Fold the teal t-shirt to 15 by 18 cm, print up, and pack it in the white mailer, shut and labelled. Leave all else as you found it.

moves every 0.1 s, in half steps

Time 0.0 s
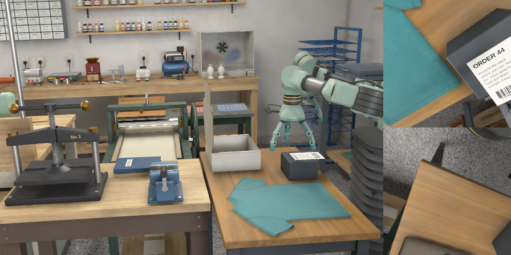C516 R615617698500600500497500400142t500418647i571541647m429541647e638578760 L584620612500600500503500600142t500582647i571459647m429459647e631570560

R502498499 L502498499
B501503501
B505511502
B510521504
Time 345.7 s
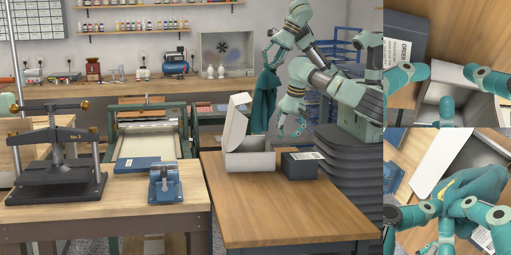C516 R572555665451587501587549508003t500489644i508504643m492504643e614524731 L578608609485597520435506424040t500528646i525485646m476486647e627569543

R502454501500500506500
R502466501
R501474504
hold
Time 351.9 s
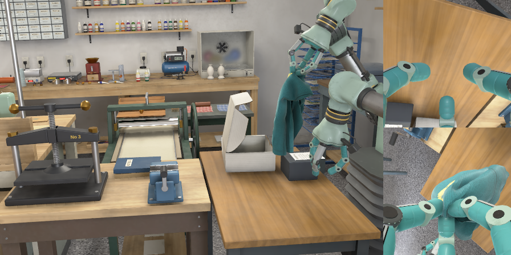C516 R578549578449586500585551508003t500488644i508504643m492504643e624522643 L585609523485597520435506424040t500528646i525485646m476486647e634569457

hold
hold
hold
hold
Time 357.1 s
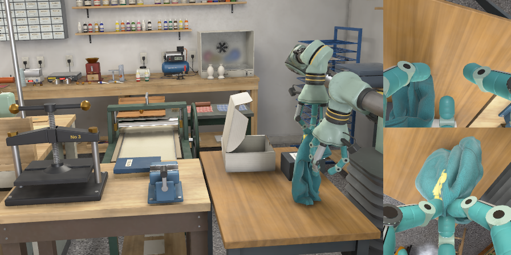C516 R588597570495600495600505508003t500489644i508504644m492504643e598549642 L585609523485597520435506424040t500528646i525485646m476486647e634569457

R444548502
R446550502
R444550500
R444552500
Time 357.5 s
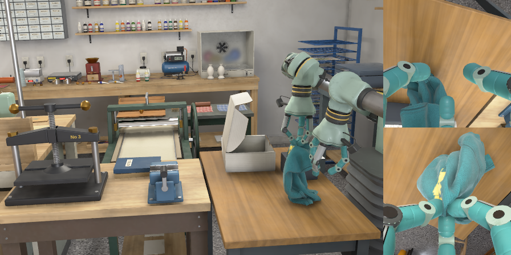C516 R578606570495600495600505508003t500489644i508504644m492504643e594555642 L585609523485597520435506424040t500528646i525485646m476486647e634569457

R442554501
R442556503
R442556503
R442554503
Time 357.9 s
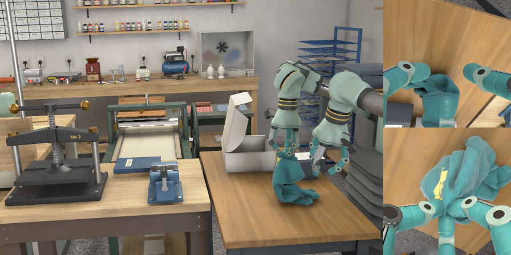C516 R568616569495600495600505508003t500489644i508504644m492504643e591562640 L585609523485597520435506424040t500528646i525485646m476486647e634569457

R444554502
R448550501
R450548500
R452544500
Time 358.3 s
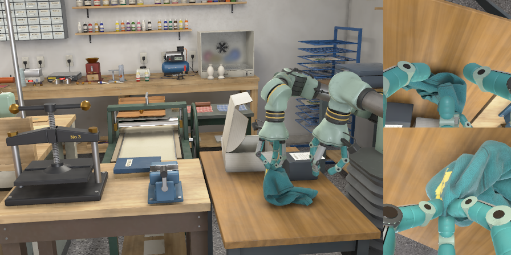C516 R558625569495600495600505508003t500489644i508504644m492504643e589568637 L585609523485597520435506424040t500528646i525485646m476486647e634569457

R452542502
R454542501
R454544499
R454544499
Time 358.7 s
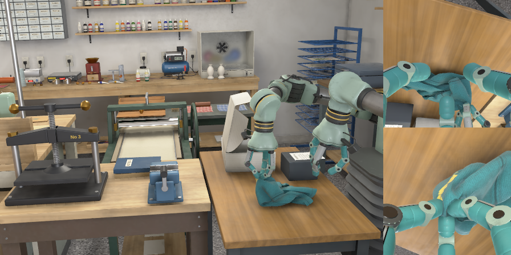C516 R549633569495600495600505508003t500489644i508504644m492504643e587574634 L585609523485597520435506424040t500528646i525485646m476486647e634569457

R454542499
R454540499
R458538500
R462536499
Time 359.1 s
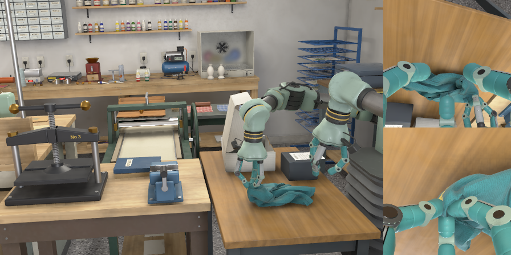C516 R541641568495600495600505508003t500489644i508504644m492504643e586580628 L585609523485597520435506424040t500528646i525485646m476486647e634569457

R465532500
R470528499
R475522501
R484516501
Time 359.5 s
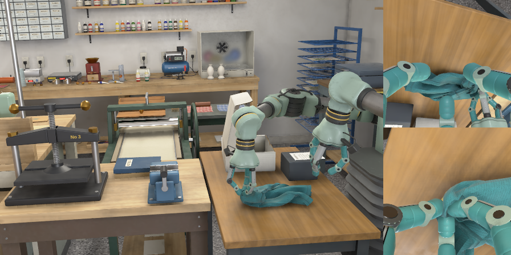C516 R535646567495600495600505508003t500489644i508504644m492504643e586584623 L585609523485597520435506424040t500528646i525485646m476486647e634569457

R490510501
R496504501500500500500
hold
hold
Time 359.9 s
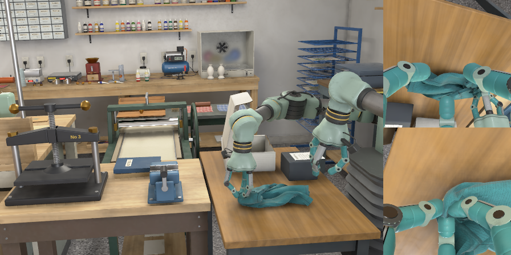C516 R533648567495600495600505508003t500489644i508504644m492504643e586586621 L585609523485597520435506424040t500528646i525485646m476486647e634569457

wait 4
Rt500514491i480489485m520490485
Rt500501498i495498496m505498496
Rt500489502i511507502m490507502
Rt500486503i515509503m486509503
Rt500486503i516510504m484510504
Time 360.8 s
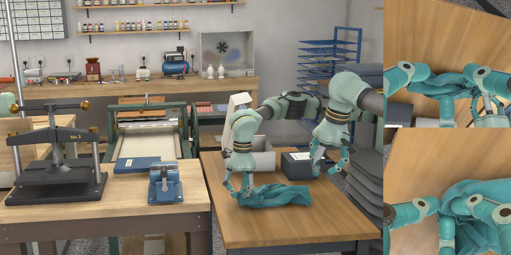C516 R533648567495600495600505508021t500479645i515509645m485509645e586586621 L585609523485597520435506424040t500528646i525485646m476486647e634569457

Rt500494501i508505502m492505502
Rt500499500i502502500
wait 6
Rt500498500i502501500m498501500
R505490503t500496500i504502500m496502500
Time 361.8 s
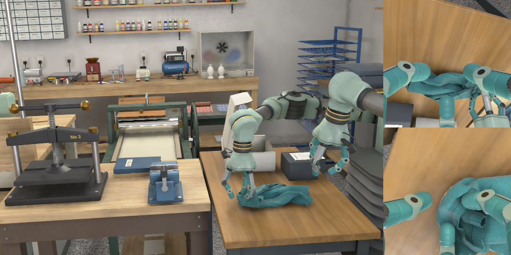C516 R533648567495600495600505508038t500473646i523514646m476514646e586586621 L585609523485597520435506424040t500528646i525485646m476486647e634569457

R505482503
R503466503m498501500
R503454503
R502444501
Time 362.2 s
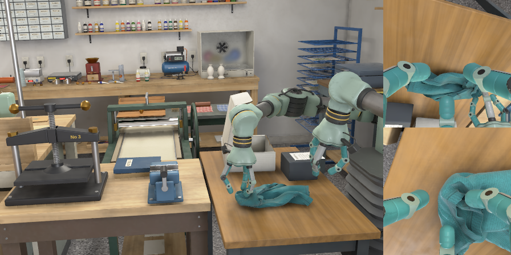C516 R533642567495600495600505508044t500470646i526515646m474515647e586583621 L585609523485597520435506424040t500528646i525485646m476486647e634569457

R505440503t500498500i502501500m498501500
R507440504500502500500t500489500i509505500m491505500
R512442511500504500500t500483500i515509500m485509500
R520442519500508500500t500486500
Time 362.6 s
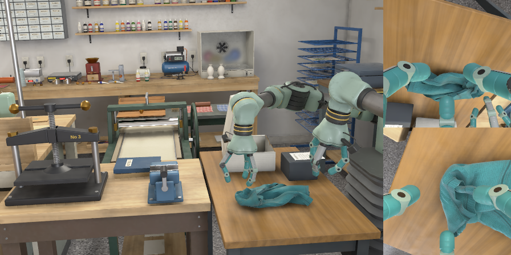C516 R534633568495600495600505507069t500457647i536521646m463521647e588577620 L585609523485597520435506424040t500528646i525485646m476486647e634569457

R530440529500512500500
R541438538500516500500
R549436544500520500500
R557436552501522498500e508464569
